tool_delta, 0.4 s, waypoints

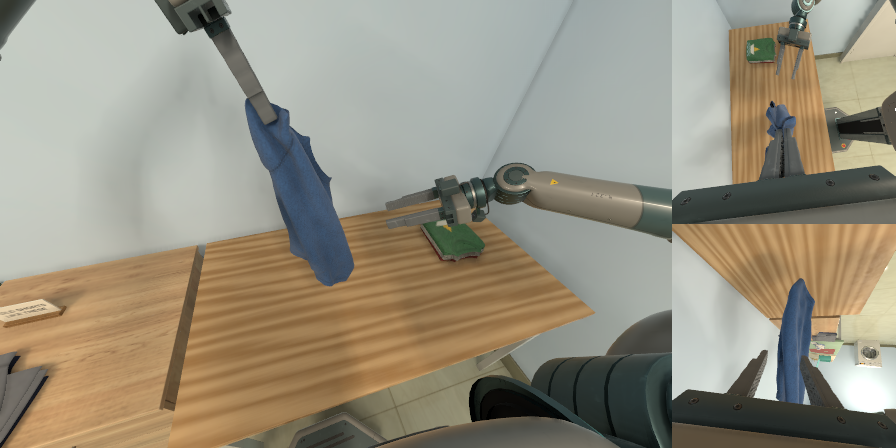R 141 376 436, -89 43 12, -14 -1 -99, 60. L -113 118 390, 34 94 10, 29 -1 -96, 3. Base. Head -17 43. Camera 786, 0 68 73, 100 0 0

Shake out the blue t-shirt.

R500500501500499499500 L499497499501500500497 B500500500
